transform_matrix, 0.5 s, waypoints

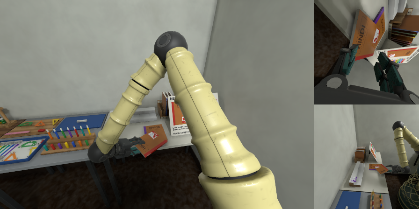R 586 -170 89, 27 -79 -55, 10 -55 83, 53. Base. Head -29 28. Camera 129 -44 607, 77 -43 -47, -48 -88 0
matrix: 0.957 0.098 0.274 0.586 0.281 -0.550 -0.786 -0.170 0.073 0.829 -0.554 0.089; gripper: 0.053
base: 0.000 0.000 0.000
head: -0.505 0.490

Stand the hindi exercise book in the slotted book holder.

matrix: 0.978 0.069 0.196 0.571 0.208 -0.319 -0.925 -0.145 -0.001 0.945 -0.326 0.053; gripper: 0.044
